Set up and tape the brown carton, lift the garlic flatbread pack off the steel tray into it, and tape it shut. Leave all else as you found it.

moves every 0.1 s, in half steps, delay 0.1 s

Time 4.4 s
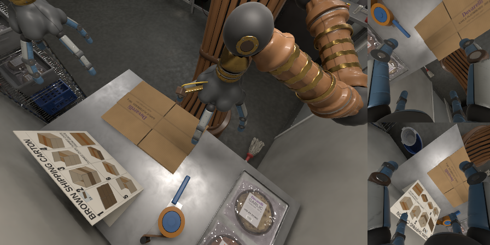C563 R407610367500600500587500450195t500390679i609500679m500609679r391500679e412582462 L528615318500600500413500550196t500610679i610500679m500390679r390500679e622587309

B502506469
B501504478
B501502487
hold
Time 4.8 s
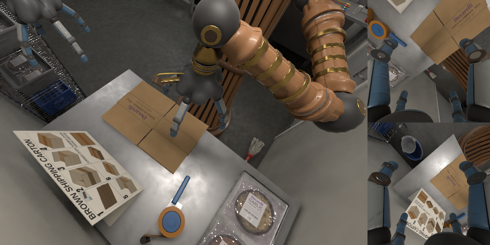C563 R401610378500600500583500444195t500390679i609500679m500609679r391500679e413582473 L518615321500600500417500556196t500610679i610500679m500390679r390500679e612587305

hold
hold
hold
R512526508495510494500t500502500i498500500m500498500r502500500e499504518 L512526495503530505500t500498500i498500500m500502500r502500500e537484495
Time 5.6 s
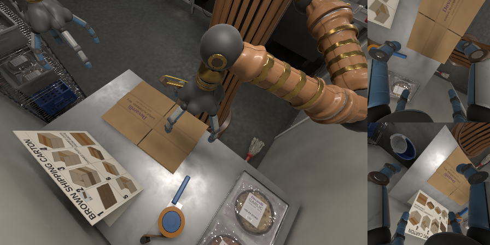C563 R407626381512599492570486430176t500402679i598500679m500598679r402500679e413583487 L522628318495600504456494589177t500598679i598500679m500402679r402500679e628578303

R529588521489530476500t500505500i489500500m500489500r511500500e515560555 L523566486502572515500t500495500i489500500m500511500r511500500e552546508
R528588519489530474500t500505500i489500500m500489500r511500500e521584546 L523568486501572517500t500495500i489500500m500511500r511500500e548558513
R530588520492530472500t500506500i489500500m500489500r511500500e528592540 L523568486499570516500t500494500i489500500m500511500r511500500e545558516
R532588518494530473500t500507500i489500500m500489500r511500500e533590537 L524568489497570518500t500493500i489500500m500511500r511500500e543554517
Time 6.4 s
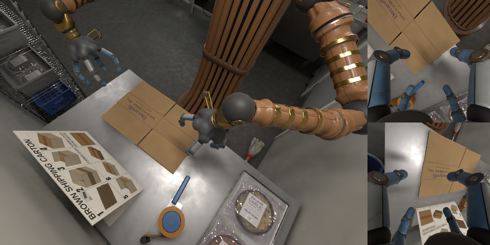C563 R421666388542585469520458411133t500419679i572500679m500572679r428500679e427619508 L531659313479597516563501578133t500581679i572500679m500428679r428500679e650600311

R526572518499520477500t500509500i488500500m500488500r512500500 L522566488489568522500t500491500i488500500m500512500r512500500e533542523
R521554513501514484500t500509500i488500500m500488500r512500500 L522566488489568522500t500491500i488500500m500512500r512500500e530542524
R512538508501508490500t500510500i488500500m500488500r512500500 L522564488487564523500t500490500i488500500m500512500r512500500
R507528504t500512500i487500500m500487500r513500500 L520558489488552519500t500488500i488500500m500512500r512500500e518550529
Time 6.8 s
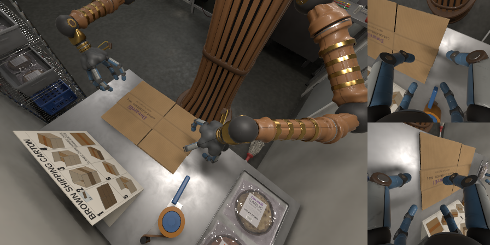C563 R425679391549579464504456410107t500431679i558500679m500558679r442500679e436631511 L535674310472594521591519536107t500569679i558500679m500442679r442500679e658610317

R506524500t500512500i487500500m500487500r513500500 L512548493491536514500t500488500i487500500m500513500r513500500
R502522501t500512500i487500500m500487500r513500500 L504538499496518507500t500488500i487500500m500513500r513500500
R502522501t500513500i487500500m500487500r513500500 L501530502t500487500i487500500m500513500r513500500
R502522501t500513499i487500499m500487499r513500499 L499528504t500487500i487500500m500513500r513500500
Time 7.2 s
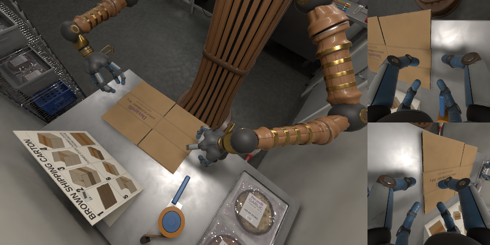C563 R425685391550579464503456410076t500447679i543500679m500543679r457500679e437634510 L536683309470593522595527518077t500554679i543500679m500457679r457500679e659617320

R504522501t500513499i487500499m500487499r513500499 L499528504t500487500i487500500m500513500r513500500
R504522499t500513500i487500500m500487500r513500500 L501528502t500487500i487500500m500513500r513500500
R504522499t500512500i495500500m500495500r505500500 L501528502t500487499i494500499m500506499r506500499
R504522499t500511500i495500500m500495500r505500500 L499528504t500487499i494500499m500506499r506500499
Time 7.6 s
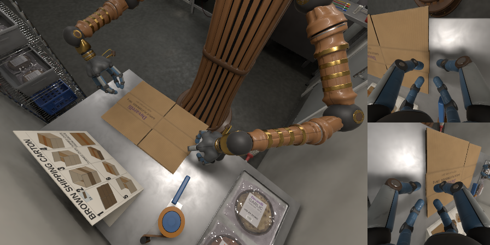C563 R426690391550579464504456410046t500463679i529500679m500529679r471500679e439636509 L536690310470593522595526519046t500537679i529500679m500471679r471500679e658621322

R504520501t500509500i498500499m500499499r502500499 L499524504t500496500
R504510501t500506497i487500495m500487495r513500495 L499514502t500495497i486500495m500514495r514500495
Rt500501500i498500500m500498500r502500500 L502504501t500499500i499500500m500501500r501500500
R502498501t500501500i499500500m500499500r501500500 Lt500496501
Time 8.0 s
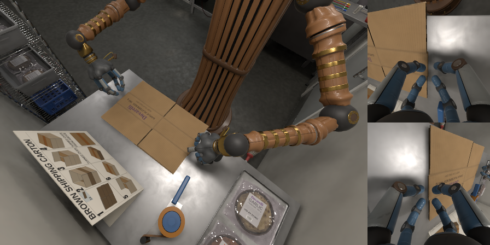C563 R426693391550579464504456410030t500472677i521500677m500521677r479500677e440638509 L535694310470593522595526519030t500529677i520500676m500480676r480500676e657622323

Rt500511496i489500494m500489494r511500494 Lt500499501
Rt500500501i503500501m500503501r497500501 Lt500497500
Rt500501500i499500500m500499500r501500500 Lt500492496i488500494m500512494r512500494
R501496502t500505498i493500497m500492497r507500497 L501498502t500499500i501500500m500499500r499500500
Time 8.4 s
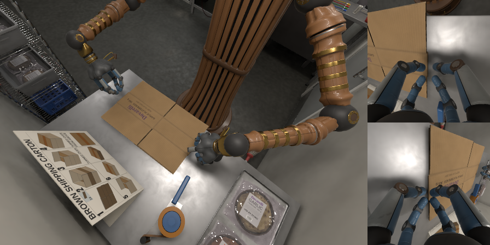C563 R426693390550579464504456410027t500474678i521500677m500521677r479500677e440638509 L536694310470593522595526519030t500526678i523500678m500477678r477500678e657622323

Rt500501500i501500501m500501501r499500501 L503496503t500497499i494500498m500506498r506500498
Rt500498502i506500503m500506503r494500503 Lt500503502i507500503m500493503r493500503
Rt500495503 L502498501
hold
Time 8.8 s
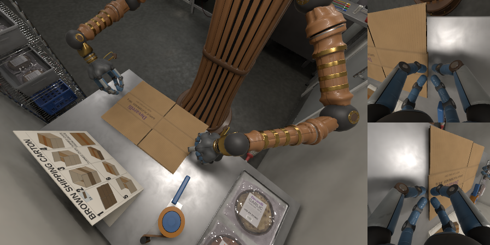C563 R426693391550579464504456410029t500475678i523500678m500523678r477500678e440637509 L536694310470593522595526519029t500525678i523500678m500477678r476500678e658622323

hold
R509508497m500501500 L498510506e491500495
R516518490i501500500e501506490 L495520511
R518522489e502506488 L490524512
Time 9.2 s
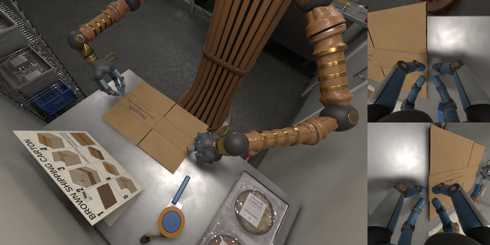C563 R428695389550579464504456410032t500474679i525500679m500525679r475500679e440638508 L535696311470593522595526519032t500526678i526500678m500474678r474500678e657623323

R517522491 L491522510
R518518489 L490516512
R518508489 L488510511
R517502491 L488506513
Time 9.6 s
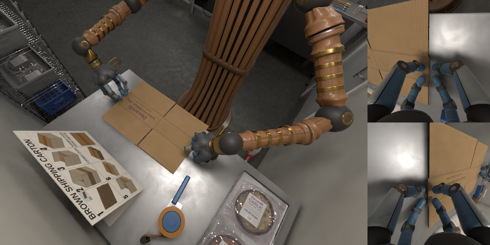C563 R431699387550579464504456410031t500475678i526500679m500526679r475500679e441640507 L532700313470593522595526519031t500524678i526500678m500474678r475500678e654625323

R515500492 L488504513501500502500t500502502
R511492493499500498500 L491502508505500510500t500501501i497500499m500503499r502500500
R510484495 L496502505513500519500t500498499i493500497m500507497r506500497
R512476495497500497500t500500501 L499504504520500525500t500498499i494500498m500506498r506498498
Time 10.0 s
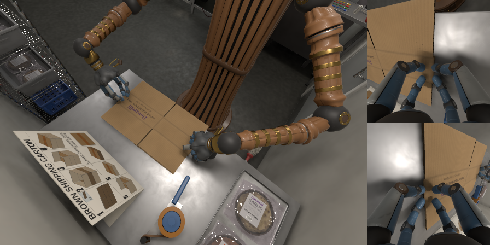C563 R433698386550578464503456410033t500473679i526500679m500526679r474498679e442641506 L530699314464590526593531520028t500524678i523500678m500477678r475502678e656628326

R512472495495500494500r500503499 L500502506520500529500r505498498
R510468495492500491500t500502500r501504499 L500498506523500534500t500498499i498500499m500502499r506497498
R509464497490500486500r501505499e501500498 L498494508525502535500r505497498e513550546
R511462497486500479500t500504499 L496484507525500535500t500498499i501500500m500499500e504544541
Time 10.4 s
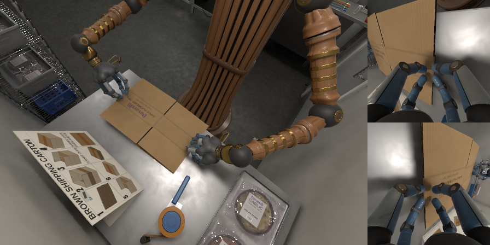C563 R433690386554574460501452412034t500472680i526500679m500526679r473498679e441640507 L531698314446575539584547526025t500525678i519500676m500481676r476504678e661637335

R510464495481500473500t500504499r502505500 L495472509525500535500i501500500m500499500
R512466493476500470500 L495462511525500535500t500496499i499500500m500501500r506496498
R515468492473498465500t500503499 L490454514525500535500t500494498i496500498m500504498r508496496
R519476491472498462500r503504499 L485448516525500535500t500493497i494500497m500506497r510496495
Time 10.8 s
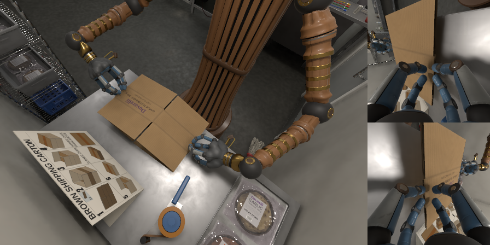C563 R433682385568554450489441420031t500475679i526500679m500526679r473500679e445644506 L531690314431552550571560536023t500524677i519500676m500481676r476503677e662645343

R523484486472500462500r503504499 L480444517525500535500t500495498i496500498m500504498r509497496e477534526
R524484484473500465500t500499500 L477446520525500535500t500497499i499500500m500501500r508499497e471534525
R520478489475500465500t500500499r501501500 L483446516525500535500t500502501i503500501m500497501r502499499e469534526
R527470485475500465500t500499500 L477450520524500537500t500504502i505500502m500495502r499499501
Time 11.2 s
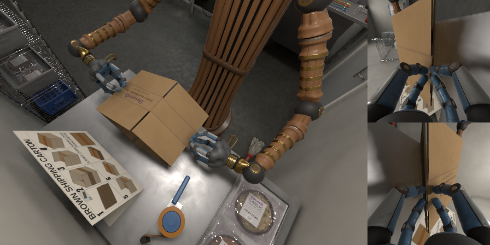C563 R436676383578524443472432433032t500475678i527502679m502527679r474501679e451651501 L528677316421525557556568548014t500518674i516500674m500484674r481501675e658652349

R531462480475500467500m497499500e524526470 L471454525523500534500t500506503i506500503m500494503r497499502
R537458476482498476500i497497499 L466458527519500527500
R540458472490498486500i496495498m495497498r503503499 L463458533512502516500t500505503i501500501m500499501r497500502
R542460473494500494500i494494498m493495498 L460460534506502508500
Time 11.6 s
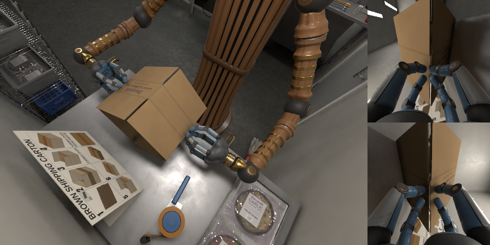C563 R442666379581502441459429442036t500475679i531505681m505531681r473499679e455656497 L522666320419502559543570556021t500520675i521500677m500479677r484499673e652658354

R541464475497500497500i492493497m493493497 L461464532503500505500e488504498
R531480482i490492496m492491497r504504499 L476478522t500504502i505500502m500495502r486503508e493502496
Ri489491496m491490497r504505499 L490494514t500504502i506501502m499495502r485502508
Ri488490495m490489496r505505498 Li506502503m498495503r493500504
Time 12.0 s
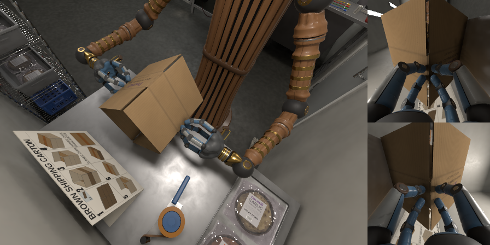C563 R446661376580499441458429444037t500474679i531505680m504531681r472499680e457658497 L517661324419500559541571557029t500525678i523498677m503476677r475500679e650659354

Ri487490495m489488495 Li505503502m497495502r499500500
R512504495i487489495m489488495 Li504504502m495495502r502500499
Ri487488495m489487495r506505498
Rt500497500i490488495m489491495r503506498 L496502505t500503500i506505501m494493502r498500499
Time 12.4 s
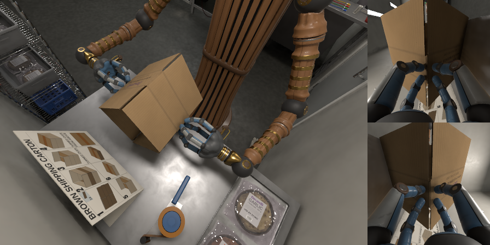C563 R446660376580499440457429444035t500474679i529503680m502529680r473499680e458658497 L517661324419499559541571557033t500526679i527498679m502473679r473500679e650659354

R512514495t500490500i497488495m490497495r496506498 L496508505t500509500i512505501m494487502r492500500
R512520495t500485500i505488495m490505495r488506498 L496514505t500514500i519505500m494480501r486500500
R514522494t500483500i513488496m490513496r480506498 L496516505t500517500i525505500m493474500r482500500
R515522492t500485500i520487498m490520498r474504499 L497516503t500516500i526505499m494473499r483500500
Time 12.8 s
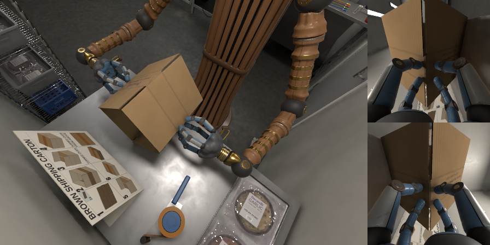C563 R446662376580498440457429444053t500460679i532501675m501532675r464504677e458658496 L517663324419499559541571558064t500540679i543500679m500457679r462500679e650659355

R515516492i521488500m490521500r482499500 L499510504i521504499m495479498
Ri518490502m492518502r493496502 Li513504499m497489499
Ri512493502m495512502r501496502 Li504501500m499497500
R506498502t500503499i505505502m505504502r501497501 Lt500497499i499498500m503500500r505499499
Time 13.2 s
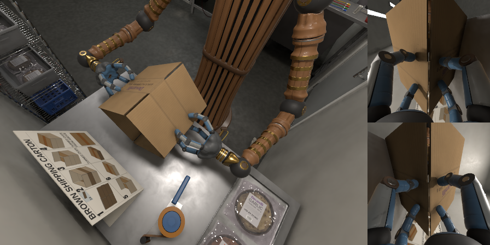C563 R447665375581499441458429443085t500450679i555489676m491555676r447501678e459659496 L517665324419500559542571557093t500550679i563504678m496437678r450501679e649660355

Rt500506498i494509501m508494501r504499499 Lt500495499i492497500m504507500r509499498
Ri492510501m508492501 Lt500495499i492497500m503508500
Ri492505500m504492500r504500499 L501498502
Rt500503500 Li496499500
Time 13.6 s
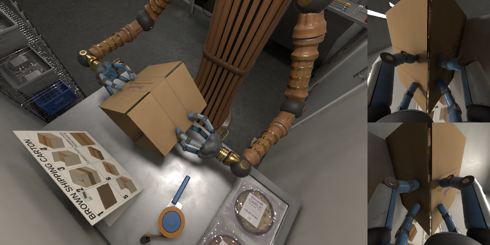C563 R447665375581500441458429443076t500454677i549499677m499550677r451500677e459659496 L517664324419500559542571557084t500546678i556500678m501442678r455502678e650660355

R504498501i498501500
hold
Rm500498500
hold
hold
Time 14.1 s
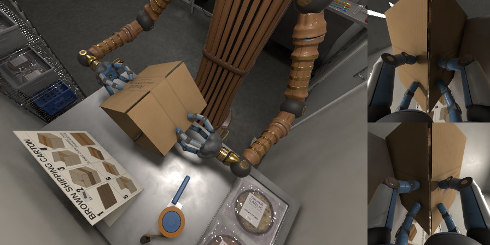C563 R447665375581500441458429443075t500455678i547500677m500549677r452500677e459659496 L517664324419500559542571557083t500545678i556499678m501443678r455502678e650660355

hold
R502492501e491492501 L499494504
R501482502503500497500 L499484504502500499500
R501470502511500491500 L499470504511500491500
R499460502524500484500 L497460503522500482500e510480476
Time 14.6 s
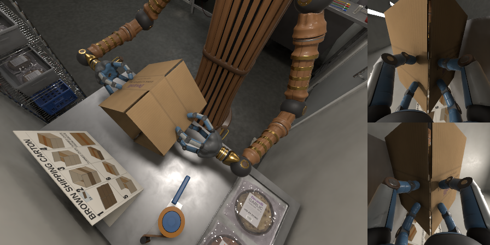C563 R447661375581500441456433440075t500455678i547500677m500549678r452500677e457657497 L516661325419500559544567560082t500545678i555499678m501444678r456502678e650659354

R494456500532500476500 L493456502532500476500e510474467
R489458501536500471500 L489456501537500474500e506474468
R485462500538500472500 L485460502537500474500e502474467
R481466500538500472500 L480464502537500474500e498474466
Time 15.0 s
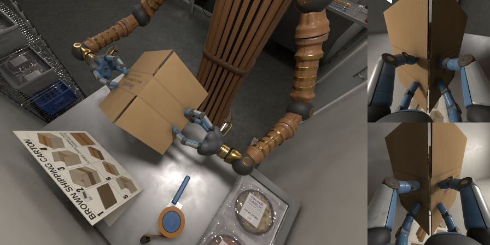C563 R444652375581500441446462425074t500455678i547500677m500549678r452500677e451652500 L513652324419501559555538575082t500545678i555499678m500444678r456501678e653653347

R479472502538500472500 L479472502539500474500e493476469
R479478502538502472500 L477480501537500474500e490476470
R479488500538502472500 L477488501537500474500e488478471
R477496501536500471500 L477496501537500474500e485482473
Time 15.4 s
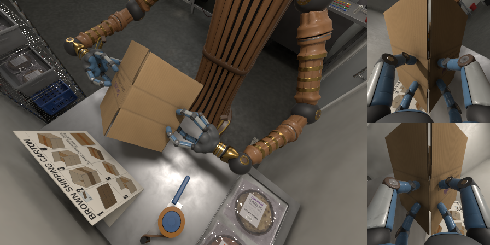C563 R439648375581500441441498419074t500455678i547500677m500549678r452500677e444645501 L508648325420500559559502580081t500545678i555499678m500444678r456501678e652647341

R477504501536500471500 L477506499537498474500e484484476
R477512499538502472500 L475512501538498472500e481484480
R479520500537500474500 L479518502538500472500e481486481
R481526500537500474500 L482526503537500474500e480490483
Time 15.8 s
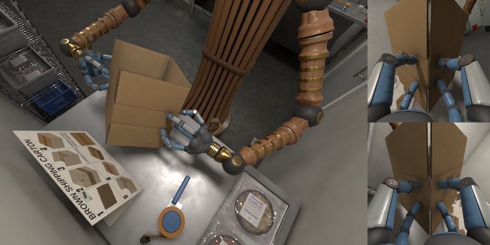C563 R433651375581500441445534424073t500456678i547500677m500549678r452500677e439640499 L502650324420501559555465575081t500545678i554499678m500444678r457500677e649644336

R485532500538500472500 L485534502537498474500e481492486
R489538501538500472500 L489540501537498474500
R496544501534500477500 L494544500532500476500
R500546500524500484500e495496482 L498546501524500482500e476520511
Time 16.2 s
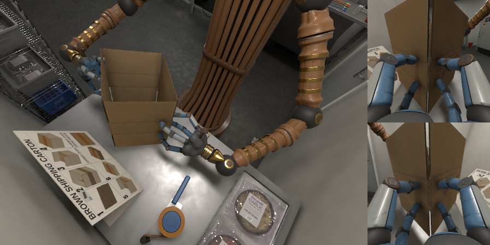C563 R430660375581500441456565438073t500456678i547500677m500549678r452500677e437638496 L499659324419500559545435561081t500545678i554500678m500444678r457500677e646643334

R502534501513500491500 L501536504514500490500e480526519
L501514504
R504500501502500501500
L504498501
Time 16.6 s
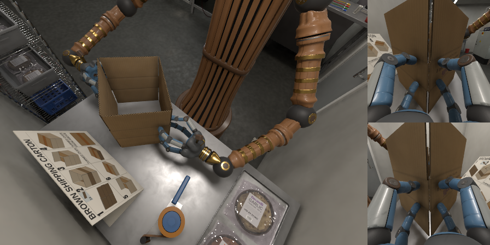C563 R429664375581500441459571443073t500456678i547500677m500549678r452500677e437638495 L499664324419500559542429557081t500545678i554499678m500444678r458500677e644646337

hold
hold
hold
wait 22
R515498492 L491500510
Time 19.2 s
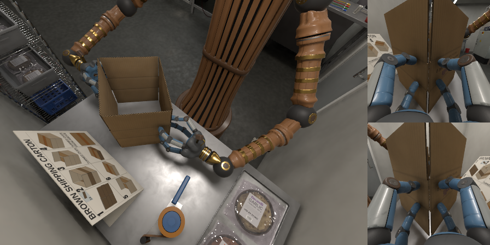C563 R429665375581500441459571443073t500456678i547500677m500549678r452500677e437638495 L499664324419500559542429557081t500545678i554499678m500445678r458500677e644646337

R528500484 L480502519
R536502480 L471502525
R536500480 L469500526
R531498480 L471500525
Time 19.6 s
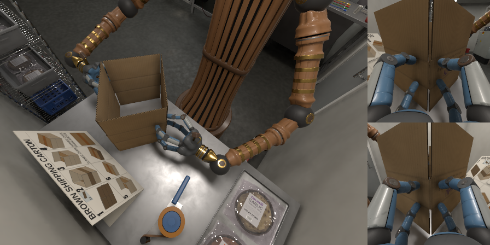C563 R435665372581500441459571443075t500456678i547500677m500550678r452500677e439640494 L494665328420500559542429557081t500545678i556499678m500445678r458501677e640648337

R528498484 L480500519
R515498492e499498496
R499496504t500504500i496500500m500495500r505499500 L509498499t500496499i494501499m500504499r505499499e500492494
R475494521t500505499i495500499m500495499r506500499 L531496480t500495499i493501499m500506499r506500499e513488491
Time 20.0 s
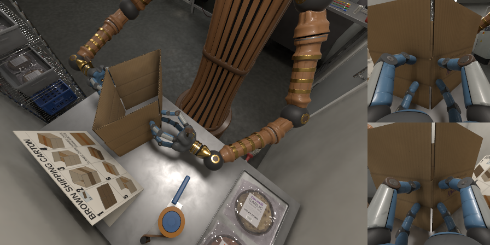C563 R439665369581500441459571443071t500457677i547500677m500548677r452500677e439640494 L490665331419500559542429557080t500545678i555500678m500445678r459500677e639648337

R456494535t500506499i493500499m500493499r507500499 L550494465t500494499i493500499m500507499r507500499e523490494
R448492539t500506498i492500498m500492498r507500498 L558494461t500494499i493500499m500507499r507500498e525492495
R450492539t500506499i492500498m500492498r507500498 L556492461t500494499i493500498m500508498r507500498e523490494
R450492541t500497503i504500503m500503503r496500503 L556492461t500494499i492500498m500508498r508500498e521488494
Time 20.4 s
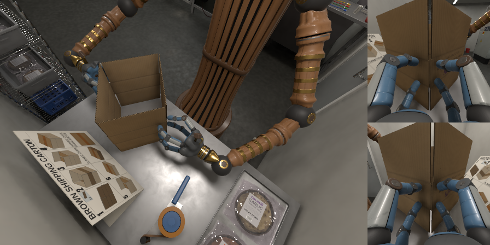C563 R428664376581500441458571443056t500464676i539500676m500540676r460500676e436637495 L500664323419500559542429557065t500537676i546500677m500453677r466500675e646646337

R453492538t500500503i501500503m500501503r500500503 L553492464t500502503i501500503m500499503r497500504e516486495
R472494523t500502502i496500503m500495503r505500503 L532496478t500499503i498500503m500502503r496500504e506492495
Ri490500501m500489501r510500501 Lt500495503i494500503m500506503r497500504e497496495
Rt500505500i490500500m500494500r510500500 L502500501t500497501i489500501m500510501r502500502
